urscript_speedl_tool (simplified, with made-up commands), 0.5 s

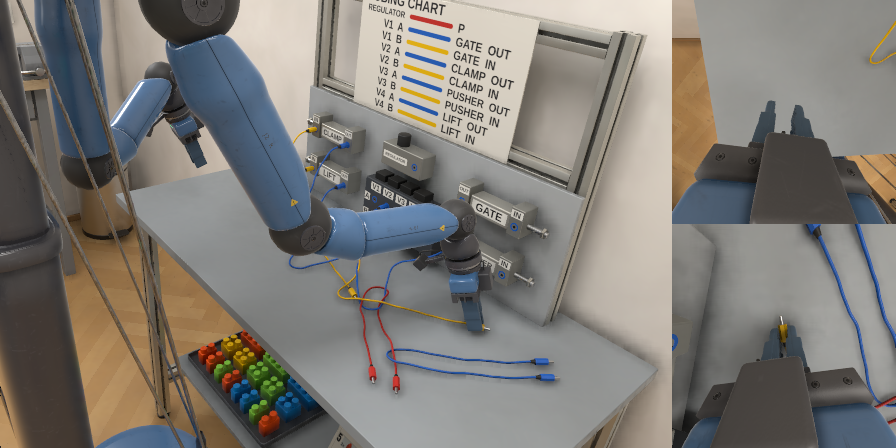R 328 684 899, 32 94 -11, -33 0 -94, 12. L -307 574 1355, 30 94 17, 48 0 -88, 25. Base. Camera 702, 4 48 88, 100 -8 0

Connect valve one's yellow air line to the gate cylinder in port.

right: speedl(in_tool([0.068, -0.030, -0.170, 0.30, 0.01, -0.85]), a=5)
right: rq_move(254)
left: speedl(in_tool([0.000, 0.000, 0.000, 0.00, 0.00, 0.00]), a=5)
left: rq_move(186)
set_base([0.000, 0.000, 0.000])
